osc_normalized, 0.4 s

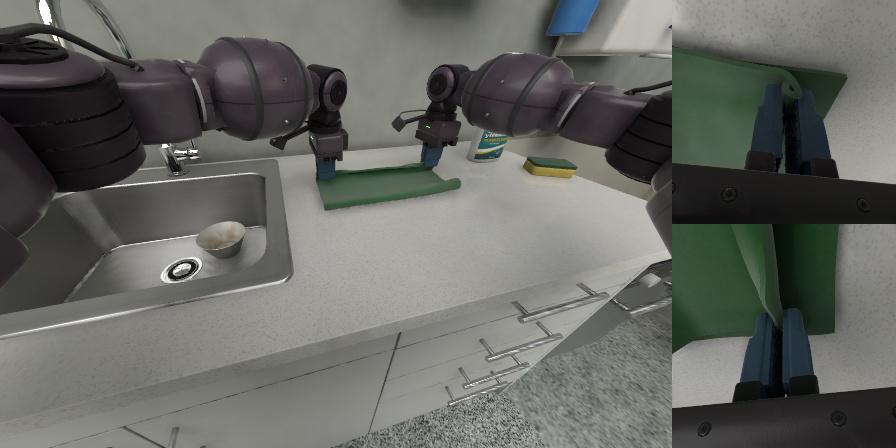R 849 -407 948, -1 0 -100, 100 2 -1, 4. L 846 -125 948, 14 -3 -99, 99 3 14, 7. Camera 353 -22 1158, 79 -21 -58, -25 -97 0

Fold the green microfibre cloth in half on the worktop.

[0.030, -0.007, -0.045, 0.000, -0.005, -0.006, 0.36, 0.049, -0.005, -0.042, -0.009, -0.034, -0.008, 0.36]
